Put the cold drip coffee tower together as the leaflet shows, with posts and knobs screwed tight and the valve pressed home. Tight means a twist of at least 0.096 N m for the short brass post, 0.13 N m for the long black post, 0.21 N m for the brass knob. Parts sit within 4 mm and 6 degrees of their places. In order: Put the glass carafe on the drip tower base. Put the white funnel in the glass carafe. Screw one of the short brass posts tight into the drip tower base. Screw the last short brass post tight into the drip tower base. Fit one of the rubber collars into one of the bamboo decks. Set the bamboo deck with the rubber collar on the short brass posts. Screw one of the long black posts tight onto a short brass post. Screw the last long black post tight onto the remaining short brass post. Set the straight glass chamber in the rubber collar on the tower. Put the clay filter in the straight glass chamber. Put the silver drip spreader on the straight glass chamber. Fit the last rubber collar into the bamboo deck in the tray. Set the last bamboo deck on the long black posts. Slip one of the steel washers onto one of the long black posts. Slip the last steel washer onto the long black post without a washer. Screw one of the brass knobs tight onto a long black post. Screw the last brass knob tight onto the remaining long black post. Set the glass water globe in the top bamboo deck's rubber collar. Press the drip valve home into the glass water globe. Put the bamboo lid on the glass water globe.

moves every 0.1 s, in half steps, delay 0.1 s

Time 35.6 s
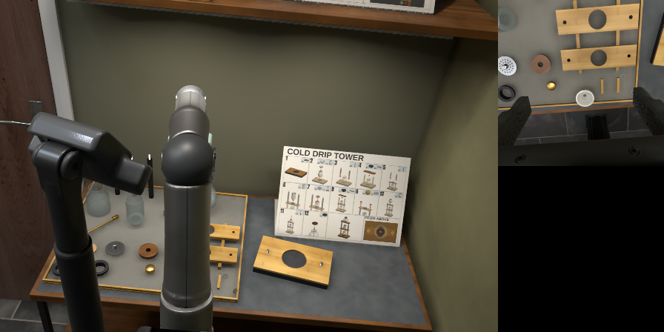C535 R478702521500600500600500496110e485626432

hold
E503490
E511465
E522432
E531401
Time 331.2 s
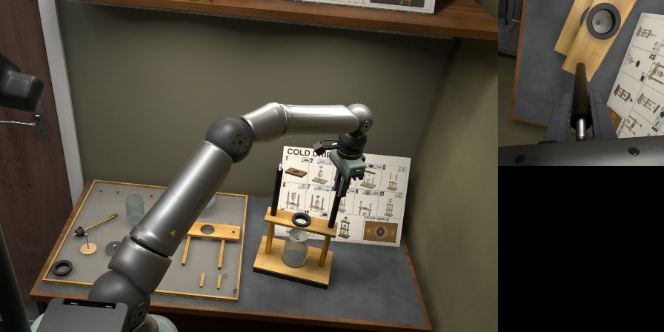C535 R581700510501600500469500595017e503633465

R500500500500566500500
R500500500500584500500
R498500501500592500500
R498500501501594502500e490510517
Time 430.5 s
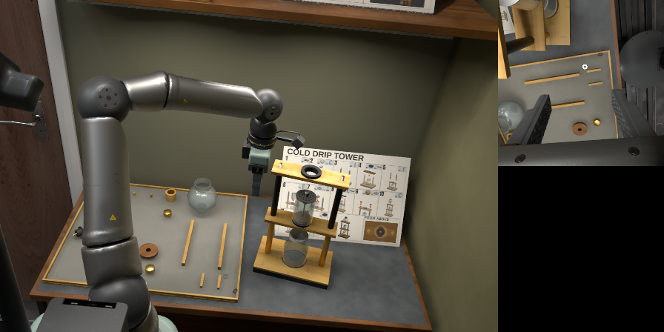C535 R521689497500600501489501401065e441614461

R434560494498478501500
R445566496500478500495
R467574498500482500500
R484580502500486500496e504518524
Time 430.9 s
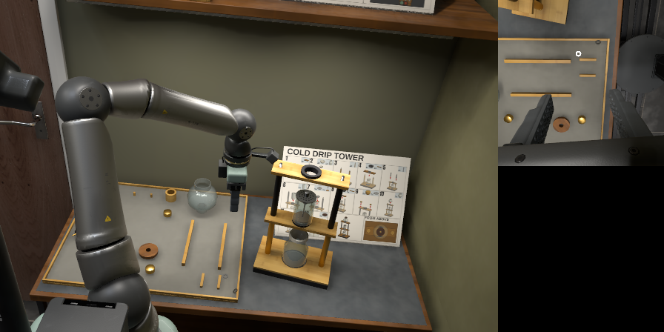C535 R508704496500600500506500400060e433613456

R497586503500486500500
R501590502500486500495
R503588503500486500500e524530543
R503588503500486500496
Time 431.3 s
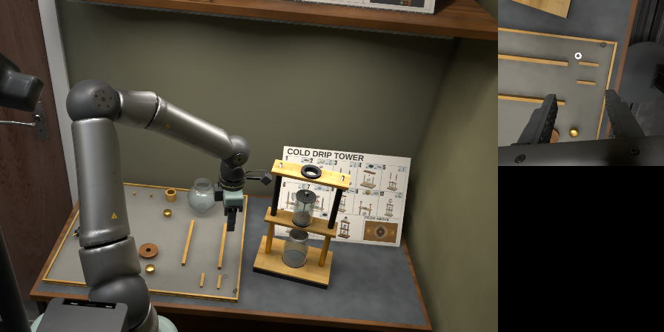C535 R507723496500600500516500401051e435617463

R501588504500486500500
R501590504502486499495e526538543
R501590504502486499500
R501586504500486500497
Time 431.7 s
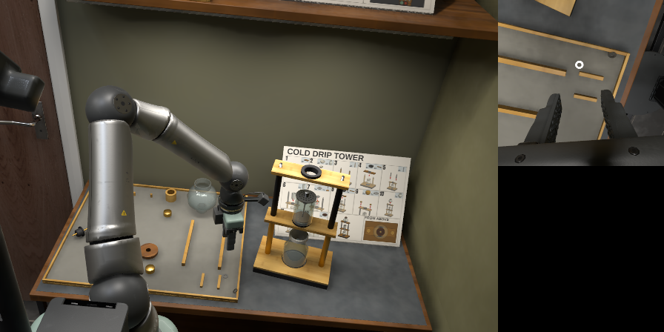C535 R508743497500600500527500404042e441625473

R501576504500490500500
R501566502500494500500
R501554502e517534525
R501544502502498499497
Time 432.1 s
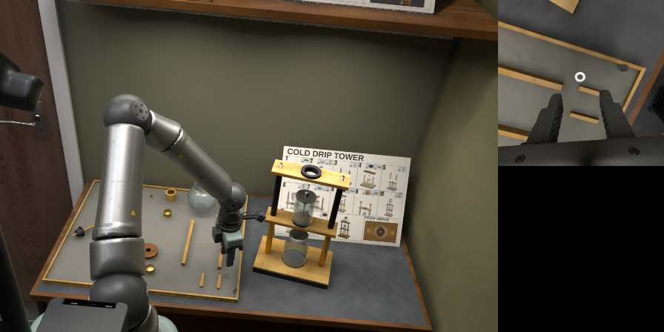C535 R508759498500600499533500406039e447634481

R501534502
R501524502
hold
hold
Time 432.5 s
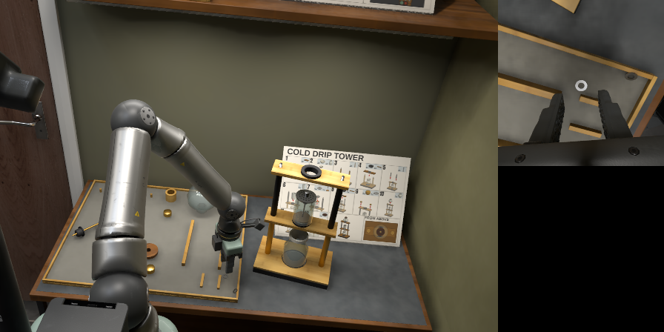C535 R508766498500600500534500406036e450639484

R500500500
hold
hold
hold
R500504500500500500497
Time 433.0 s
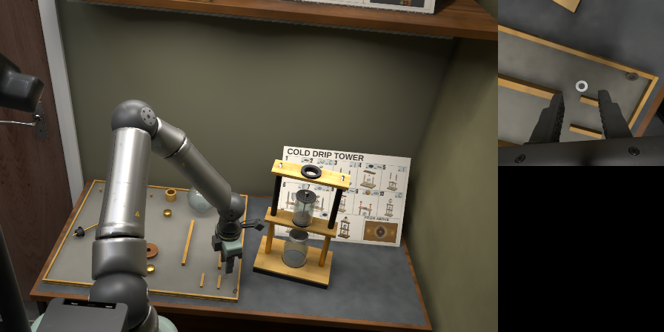C535 R508766498500600500534500406036e450639484

R500510500500500500492
R500516500
R500520500500500500497
R500522500
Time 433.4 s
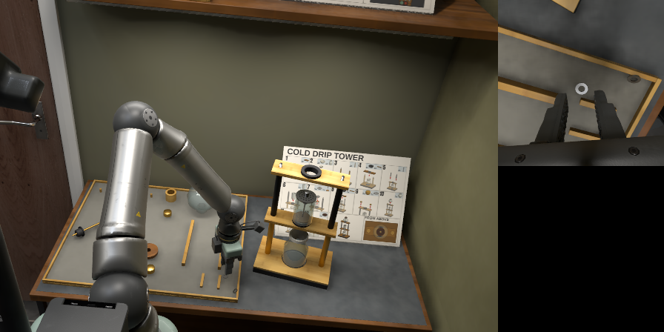C535 R508769498500600500534500406025e451640485

R500522500
R500520500e503518512
R500522500
R500518500
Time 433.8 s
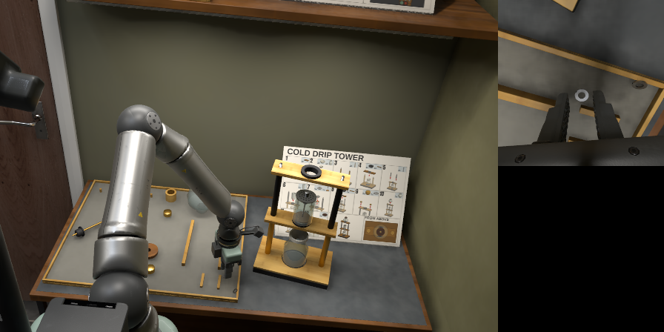C535 R508774498500600500534500406025e452644487

R500512500
R500506500
hold
hold
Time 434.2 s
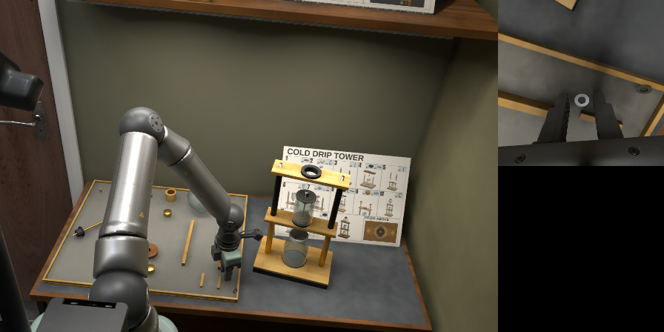C535 R508776498500600500534500406025e453646489

hold
hold
R500502500
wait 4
R500502500
hold
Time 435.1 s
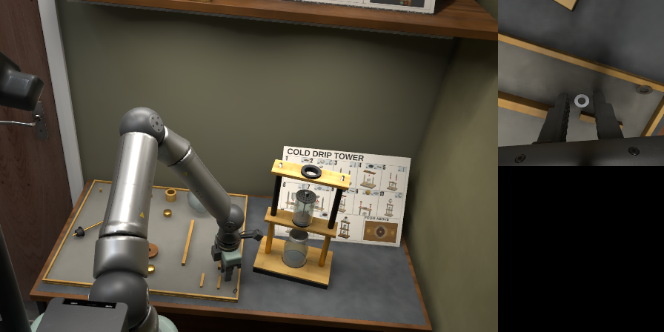C535 R508776498500600500534500406025e453646489

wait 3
R500502500
hold
hold
R500500500
R499498498500500500475
hold
R500500500
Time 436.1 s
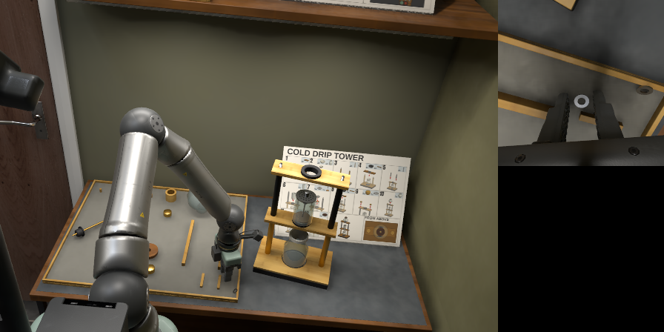C535 R508777498500600500534500406025e453646489

hold
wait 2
R500494500
R500486500
R500476500
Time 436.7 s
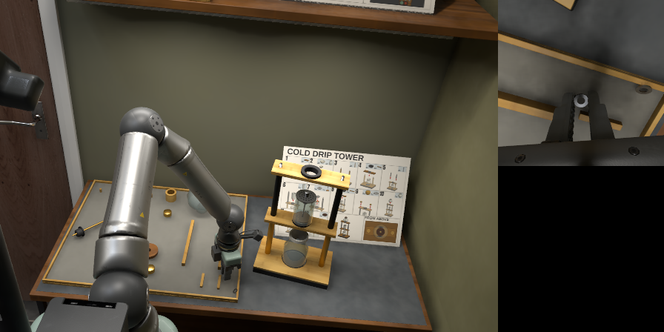C535 R508776498500600500534500406014e453645489

R500466500
R500450500
R501434498e476462473
R501420498
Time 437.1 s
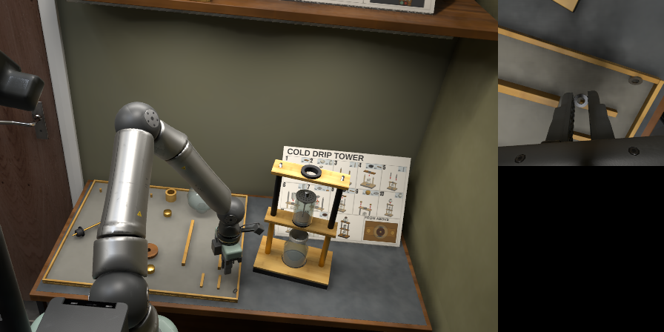C535 R508768498500600500534500406014e451640485

R502414499
R503412497
R503412495e473456461
R501412496
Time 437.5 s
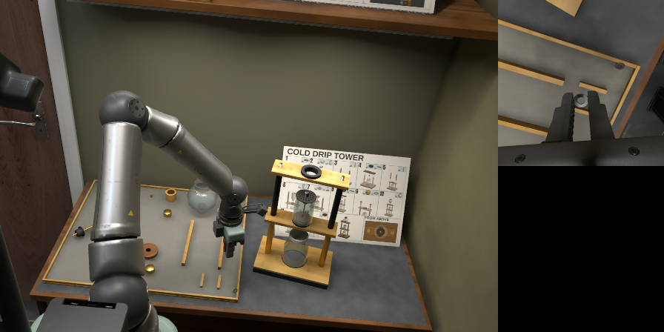C535 R509750497500600501534501406014e445629477

R501414498
R504412499
R504410499e481468459
R501412498
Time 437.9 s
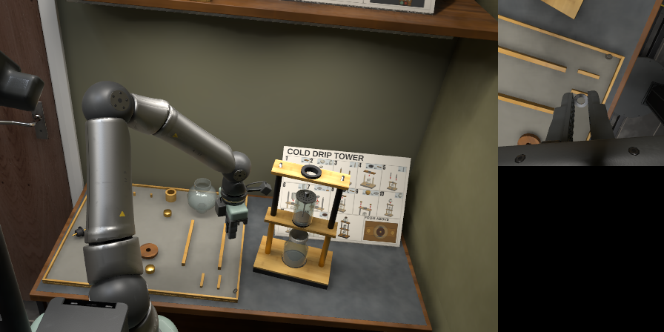C535 R509730497500600501534501406014e440619467

R504412499
R512414499
R521420501e502484477
R536426503
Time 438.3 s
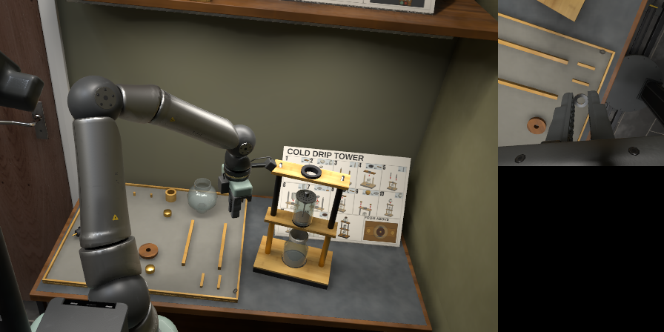C535 R510710496500600501534500406014e438612457

R550430503
R561432503
R561434505
R559436505
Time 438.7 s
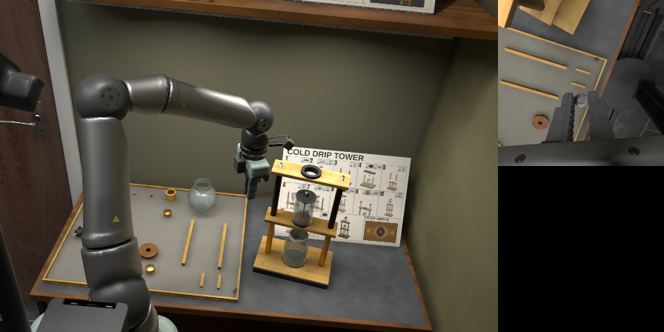C535 R519696497500600500534500406014e443610456

R561438505e541508516
R566450508
R571466512
R579484519
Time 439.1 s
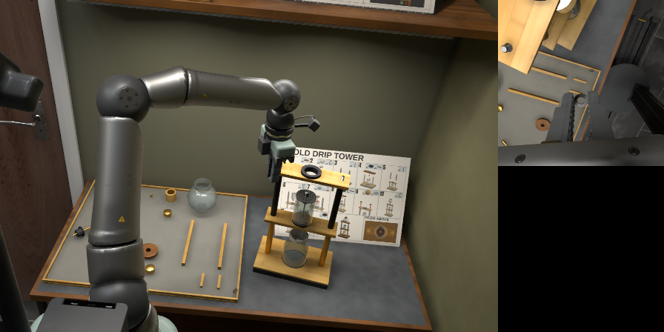C535 R534681498500600500534500406014e453612459

R585496523
R587502525e578544540
R588502522
R588502522
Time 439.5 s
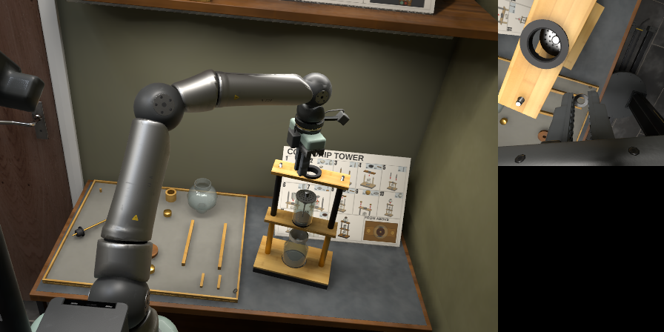C535 R550678502500600500534500406014e469620467

R587500525
R583502526
R574506522
R555512515
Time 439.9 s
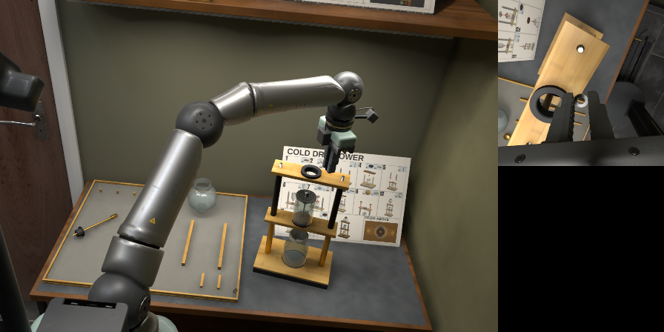C535 R572679508500600500534500406014e490631471

R535518509
R519518508
R511514503
R504506501
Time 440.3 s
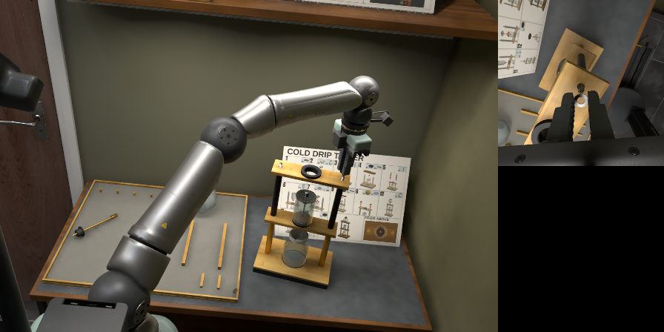C535 R581682510500600500534500406014e500638470

hold
hold
R500502500
R500504500
R501506502
